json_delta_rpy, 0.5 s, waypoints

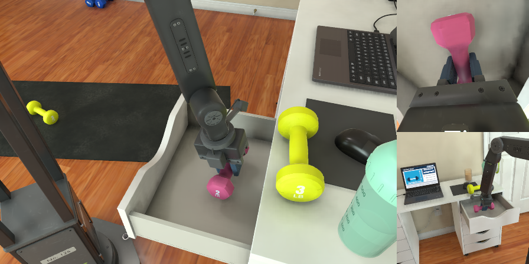R 441 -206 53, 25 -9 -96, 64 -74 23, 28. Camera 192 -555 596, 31 63 -72, 89 -46 -2

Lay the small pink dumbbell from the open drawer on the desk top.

{"arm": {"position": {"x": 19.3, "y": 17.1, "z": 51.7}, "rotation": {"roll": 2.3, "pitch": 5.5, "yaw": 0.5}, "grip": 0.00}}
